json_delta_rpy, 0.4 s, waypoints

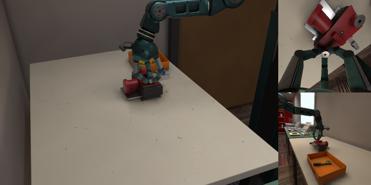R 506 -9 86, -16 -4 -99, -95 -26 17, 21, tips 0 -18 151, 17 10 152, -16 9 152. Base. Camera 782 850 535, -23 -84 -49, -96 28 -3

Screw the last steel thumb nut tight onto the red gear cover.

{"arm": {"position": {"x": -1.3, "y": -0.8, "z": 2.7}, "rotation": {"roll": -0.5, "pitch": 0.5, "yaw": 27.4}, "grip": 0.21, "thumb": {"thumb_x": 0.0, "thumb_y": -7.7, "thumb_z": -0.5}, "index": {"index_x": 6.6, "index_y": 3.8, "index_z": -1.2}, "middle": {"middle_x": -7.5, "middle_y": 4.6, "middle_z": -0.9}}, "base": {"forward": 0.2, "left": 0.0, "turn_left": 0.0}}
